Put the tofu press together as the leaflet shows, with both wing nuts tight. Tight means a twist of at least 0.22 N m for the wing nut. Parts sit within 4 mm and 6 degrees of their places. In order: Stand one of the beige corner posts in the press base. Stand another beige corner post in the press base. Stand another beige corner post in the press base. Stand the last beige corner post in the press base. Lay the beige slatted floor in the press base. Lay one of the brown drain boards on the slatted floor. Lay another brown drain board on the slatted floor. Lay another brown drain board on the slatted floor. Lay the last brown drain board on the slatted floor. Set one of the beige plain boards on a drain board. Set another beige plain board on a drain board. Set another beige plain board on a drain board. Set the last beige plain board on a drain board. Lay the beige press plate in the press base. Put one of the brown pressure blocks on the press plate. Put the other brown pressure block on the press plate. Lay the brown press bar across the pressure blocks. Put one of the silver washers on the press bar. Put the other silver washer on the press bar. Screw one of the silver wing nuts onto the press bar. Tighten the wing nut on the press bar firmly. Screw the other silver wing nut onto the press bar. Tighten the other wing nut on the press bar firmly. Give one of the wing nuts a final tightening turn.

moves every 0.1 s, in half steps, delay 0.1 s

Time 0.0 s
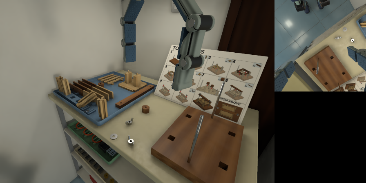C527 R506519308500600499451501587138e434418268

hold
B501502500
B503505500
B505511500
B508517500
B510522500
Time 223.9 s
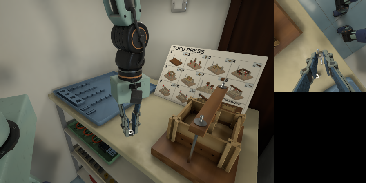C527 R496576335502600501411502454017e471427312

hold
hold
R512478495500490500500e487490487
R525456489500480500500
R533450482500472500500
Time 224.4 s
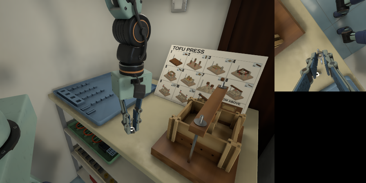C527 R498572335501600501414501449017e469425310

R539454476500468500500
R541458478500466500500
R539460480498466500500
R535462482498464500500
R535462482500464500500
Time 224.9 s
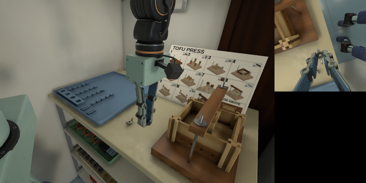C527 R508560329501600501434501425017e465421299

R535464480500466500500
R535466478500466500500
R535466478500466500500
R535466480500466500500
R535466480498464500500
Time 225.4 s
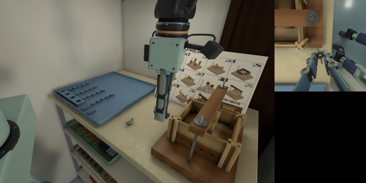C527 R518550323500600501462501407017e463419293

R539464478498464498500
R541464476500466498500
R541464476500466500500
R546464475500464500500
R548468475498466500500
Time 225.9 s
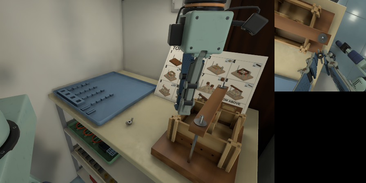C527 R529540316501600501495501400017e463419290

R541484476498474500500
R533502482500482500500
R519510491
R506508496500498498500
hold
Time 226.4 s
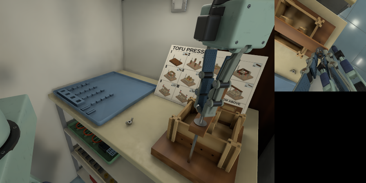C527 R538538311500600501513501401017e468421288

hold
hold
R500506502
R500510502
R500508502
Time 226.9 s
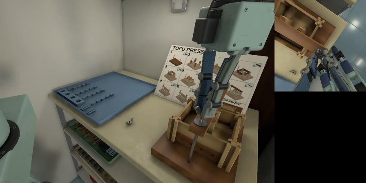C527 R538539312501600501514501401017e469421288

R498506500
R498506500
R500506500
R500508500
R500512500
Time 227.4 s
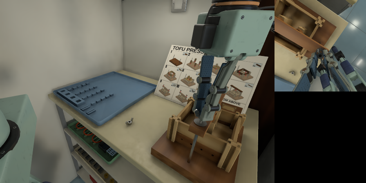C527 R538541312501600501514501401017e470421289

R500514500
R502512500
hold
hold
R500504500500546500500
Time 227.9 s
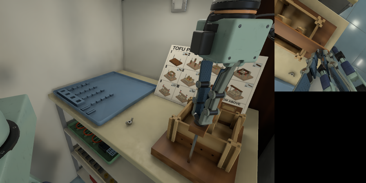C527 R538543312501600501514501401017e471422289

R500502500500592500500
R502502500500606500500
R502502500500608500500
R502502500500610500500
R502502500502608500500
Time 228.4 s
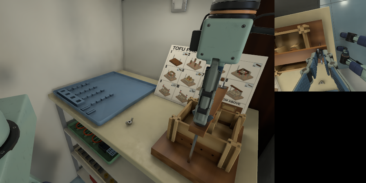C527 R537543312501600500434501425017e470422292

R502504498502608500500
R502504498500610502500
R502504498500608502500
R502504498500608500500e495502522
R502504498500608500500
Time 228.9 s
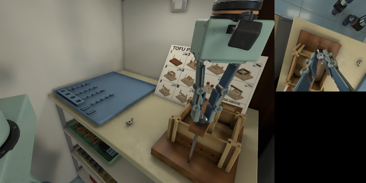C527 R538543313501600500402501518017e470422295

R502504498498608502500
R502504498500610502500
R500504498500608500500
R500504498500608500500
R500504498500608502500
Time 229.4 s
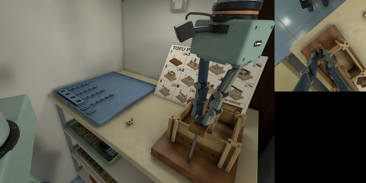C527 R539543313500600500464500593017e468422300

R500502498500610502500
R500502498500608500500
R500502500500608500500
R500502500500608500500
R500504500500608500500e494506532
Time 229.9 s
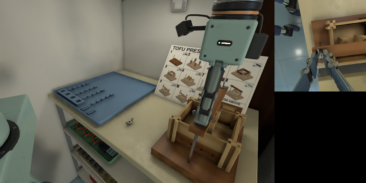C527 R539544312499600500562500579017e467423304

R500504500500606500500
R500502500500608502500
R500502500500608502500
R500502500500608500500
R500502500500606500500
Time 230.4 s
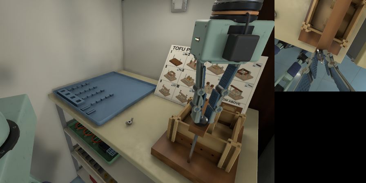C527 R539544312499600501599501487017e466425312

R500502500500608500500
R500502500498608500500
R500502500498606502500
R500502500500600502500
R500502500500562500500
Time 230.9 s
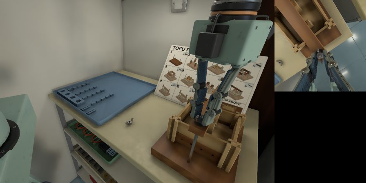C527 R538544312500600502541502409017e464428321

hold
R502502500500504500500
hold
hold
R502502500500498500534
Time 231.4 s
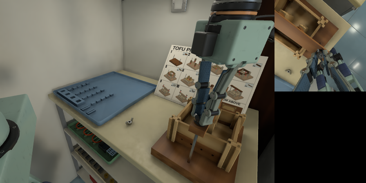C527 R538544312500600502523502403017e463430325

hold
R500502500
hold
hold
hold
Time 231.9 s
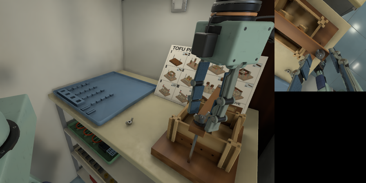C527 R538544312500600502524502403051e463430325

R500500500500492500500
R500500500500454500500
R500500500500414500500
R500500498500394498500
R500500500500392498500
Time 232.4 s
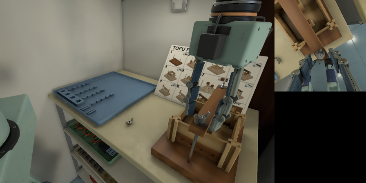C527 R538544312500600501564501423051e464428321

R500498500500392500500
R502498500500392500500
R502498500500390500500
R500500500500390500500e503494476
R500500500500392498500
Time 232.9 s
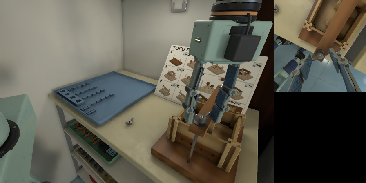C527 R539544312499600501599501517051e466424311

R498500500500392500500
R500500500500392500500
R502500500500390500500
R500500500500392500500
R500498500500390500500
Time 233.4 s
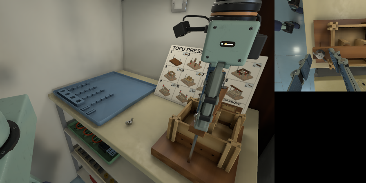C527 R539544313499600500534501594051e467423304

R500500500500392500500
R500500500500390500500
R500500500500390500500
R500500500500392500500
R500500500500392500500
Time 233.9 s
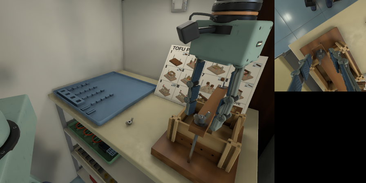C527 R538544313500600499436501577051e469422299

R500498500500390500500
R500498500500390500500
R500500500500392500500
R500500500500390500500
R500500500500392500500e500498492
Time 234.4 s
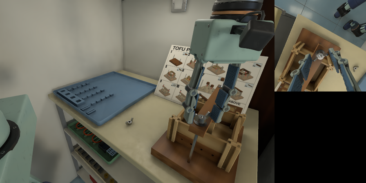C527 R538544313501600500401501483051e470422294

R500500500500390498500
R500500502500390500500
R500500500500392500500
R500500500500396500476
R498500500500420500500
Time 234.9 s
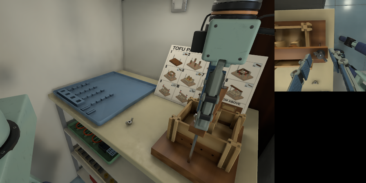C527 R538544312501600501465501406051e471422291

R500500500500442500500
R500500500502454500500
R500500500500456500500
R500500498500462500500e505500482
R500500500500478500500
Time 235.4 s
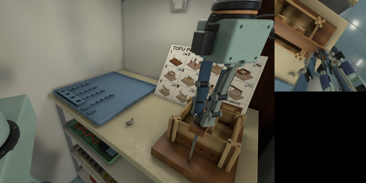C527 R538543312500600501518501402027e471422289

hold
hold
R500500502500500500483
hold
hold
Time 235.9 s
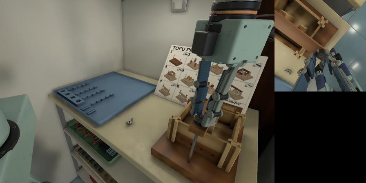C527 R538543312500600501524501403025e472422287

hold
hold
hold
R500500500500512500500
R500500498500552500500
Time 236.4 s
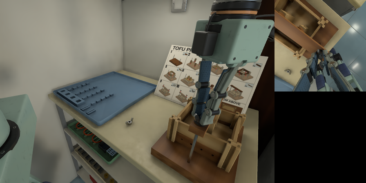C527 R538543312500600501523501403017e472422287

R500500498500590500500
R500500498500606500500
R500500500500608500500
R500500500500610500500
R502500500500610500500
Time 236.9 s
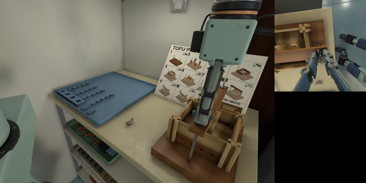C527 R538544312501600501440501420017e471422290

R502500500500610500500
R502500500500610500500
R502500500500608500500
R500500498500608500500
R500500498500610500500
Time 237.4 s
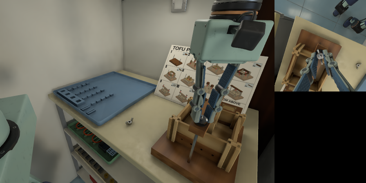C527 R538544313501600500401501513017e470422293

R500500500500610500500
R500500500500608500500
R500500500502608500500
R500500500502610500500
R500500500500610502500
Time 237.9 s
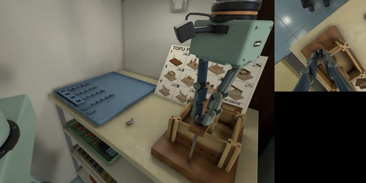C527 R538544313500600500461501592017e469422297

R500500500500610502500
R500500500500608500500
R500500500500610500500
R500500500500608500500
R500500500500608500500
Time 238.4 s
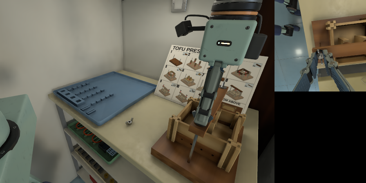C527 R539544312499600500561501579017e468422301

R500500498500610500500
R500500500500608500500
R500500500500610500500
R500500500500608500500
R500500500500610500500
